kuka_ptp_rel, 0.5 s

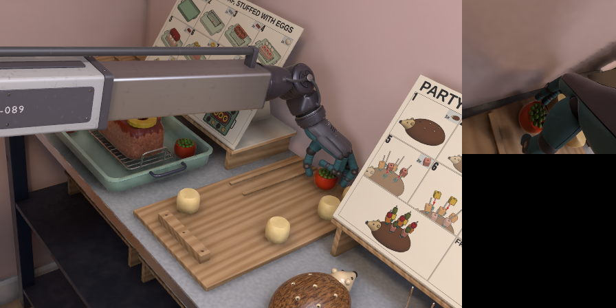R joints -3 83 315 -34 -64 61, 913 -43 41, -4 -4 -100, 65 -76 0, 63, tips 15 9 122, 24 86 123, 7 86 122, -9 31 78, -18 32 70. Torso joints 704. Base. Camera 82 -802 731, 51 69 -52, 84 -53 12

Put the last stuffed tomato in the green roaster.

PTP_REL {A1 0.02, A2 -0.17, A3 -0.1, A4 -0.04, A5 0.15, A6 0.09}
GRIP(51.2)
SET_thumb({thumb_x -0.1, thumb_y 6.6, thumb_z 0.0})
SET_index({index_x 0.0, index_y -6.2, index_z 0.0})
SET_middle({middle_x 0.0, middle_y -7.2, middle_z 0.0})
